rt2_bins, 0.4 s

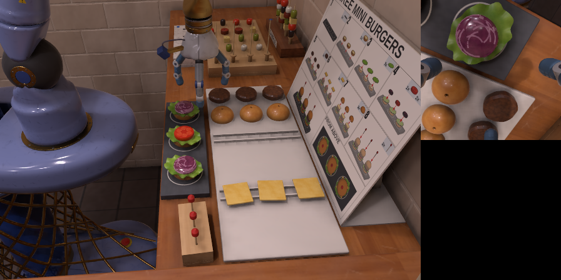R 388 130 970, 0 0 -100, -8 100 0, 113, tips 0 -65 147, 55 32 147, -56 32 147. Base. Camera 494 -612 1435, -9 76 -65, 99 10 -2

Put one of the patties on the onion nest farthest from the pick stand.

0 146 147 125 128 128 147 102 128 135 128 119 122 128 137 122 128 128 128 128
